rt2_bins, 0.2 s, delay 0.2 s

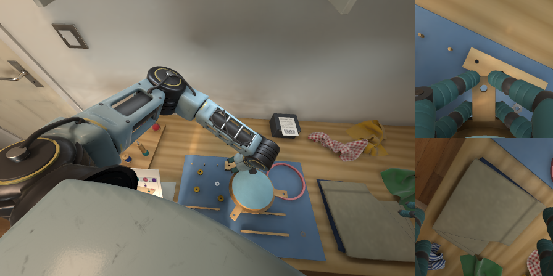R 378 -441 282, 0 1 -100, 50 87 1, 112, tips 19 -66 131, 19 66 131, -19 66 131, -19 -66 131. L 399 45 124, 21 24 -95, 75 -66 0, 7, tips 19 11 130, 19 -12 129, -19 -18 131, -19 18 131. Base. Head 29 57. Camera 115 31 710, 47 26 -84, 48 -88 0

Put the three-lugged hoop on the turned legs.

0 128 128 128 128 128 128 0 128 128 128 128 128 128 128 128 128 128 128 128 128 158 136 128 128 154 255 128 128 128 128 128 128 128 128 128 128 128 128 128 128 128 128 128
